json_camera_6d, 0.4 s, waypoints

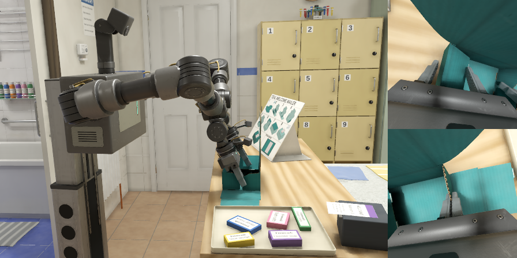R 174 190 1235, 44 89 11, -17 20 -96, 2. L 221 135 1414, 52 85 -5, -14 3 -99, 65. Base. Camera 472, -3 -98 -20
{"right": {"position": [0.174, 0.190, 1.235], "rotation": [0.881, -0.408, -0.238, -0.166, 0.203, -0.965], "gripper": 0.002}, "left": {"position": [0.221, 0.135, 1.414], "rotation": [0.844, -0.519, -0.134, -0.142, 0.025, -0.990], "gripper": 0.065}, "base": [0.000, 0.000, 0.000]}

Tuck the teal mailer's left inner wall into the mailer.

{"right": {"position": [0.174, 0.190, 1.236], "rotation": [0.882, -0.408, -0.237, -0.164, 0.206, -0.965], "gripper": 0.000}, "left": {"position": [0.227, 0.147, 1.427], "rotation": [0.828, -0.529, -0.187, -0.142, 0.126, -0.982], "gripper": 0.025}, "base": [0.000, 0.000, 0.000]}
